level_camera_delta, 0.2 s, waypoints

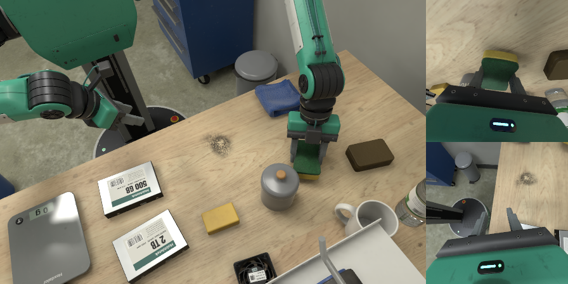R -247 567 472, 44 81 39, 67 -1 -74, 44. L 176 676 392, -5 94 -33, 98 -1 -18, 53. Camera 1614, -7 83 56, 100 9 0

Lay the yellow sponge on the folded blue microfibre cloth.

R500500501500500500500 L497466512500500500499
